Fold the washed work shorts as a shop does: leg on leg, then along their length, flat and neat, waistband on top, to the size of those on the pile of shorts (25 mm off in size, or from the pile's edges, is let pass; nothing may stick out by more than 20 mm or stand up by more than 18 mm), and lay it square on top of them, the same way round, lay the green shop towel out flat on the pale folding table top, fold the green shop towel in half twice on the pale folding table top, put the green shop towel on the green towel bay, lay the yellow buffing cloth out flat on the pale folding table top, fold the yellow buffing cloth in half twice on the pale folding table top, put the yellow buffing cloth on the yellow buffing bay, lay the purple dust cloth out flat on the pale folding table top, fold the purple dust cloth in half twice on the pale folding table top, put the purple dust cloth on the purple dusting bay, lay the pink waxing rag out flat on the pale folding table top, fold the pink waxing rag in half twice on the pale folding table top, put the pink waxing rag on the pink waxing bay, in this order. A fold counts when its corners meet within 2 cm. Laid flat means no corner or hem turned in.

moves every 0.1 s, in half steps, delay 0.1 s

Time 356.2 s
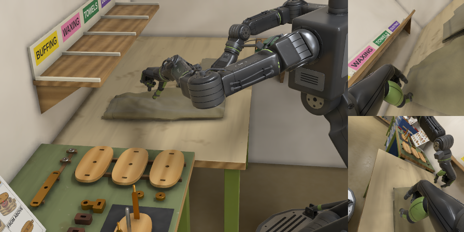C528 R539693669496600495439494421014t515526624i515568626m507543574r490540566l479539559e616639737 L472686655468592521544534417014t515474624i515434625m506457574r490460566l479461560e516640554

R487516431504478496500 L524490422499514486500
R489520437504478496500 L524488426499512486500
R492524451504478498500 L525488436499512486500
R496530468504482498500e475536462 L524492448501512486500
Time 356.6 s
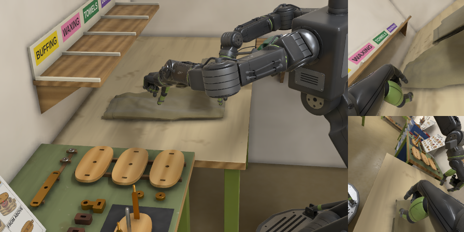C528 R535698655499600498452498412014t515526624i515568626m507543574r490540566l479539559e605642726 L477685638479595523538529412015t515474624i515432626m506456574r490460566l479461560e525626541

R499540484502490500500 L523498464501510488500
R502546494 L524504478501510490500
R502544500e503540486 L523504488501508492500
R500536500e505542486 L519502493500506494500e507508492
